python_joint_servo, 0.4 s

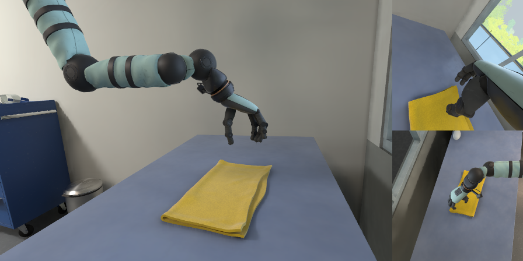R joints -6 17 80 -34 -58 5, 533 174 840, 1 0 -100, 80 60 1, 58, tips 15 11 124, 24 83 125, 5 84 125, -14 84 122, -36 84 110. Torso joints 353. Base. Camera 642 -439 993, -37 91 -19, 93 37 -7
arm.servo_j([-0.113, 0.290, 1.393, -0.600, -1.014, 0.090])
arm.gripper.move(0.058)
arm.move_thumb(0.015, 0.011, 0.124)
arm.move_index(0.024, 0.083, 0.125)
arm.move_middle(0.005, 0.084, 0.125)
arm.move_ring(-0.014, 0.084, 0.122)
arm.move_little(-0.036, 0.084, 0.110)
torso.move(0.353)
base.move(0.000, 0.000, 0.000)

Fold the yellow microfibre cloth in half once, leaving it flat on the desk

arm.servo_j([-0.034, 0.178, 1.682, -0.938, -1.135, 0.384])
arm.gripper.move(0.062)
arm.move_thumb(0.015, 0.008, 0.124)
arm.move_index(0.024, 0.085, 0.125)
arm.move_middle(0.005, 0.085, 0.125)
arm.move_ring(-0.015, 0.086, 0.122)
arm.move_little(-0.037, 0.086, 0.110)
